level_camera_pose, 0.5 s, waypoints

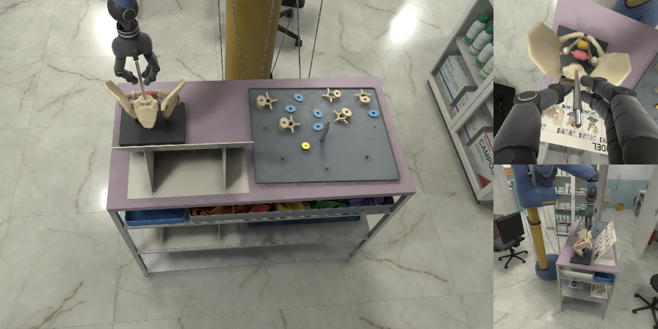R -272 977 876, 0 100 0, 94 0 33, 12, tips 0 -18 176, 15 17 178, -15 16 178. Base. Camera 2159, 5 86 51, 100 -6 0
R432744469500600500594500533012t500500500i500500500m500500500 B500500500

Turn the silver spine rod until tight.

R433744469500600500526500597012 B500500501
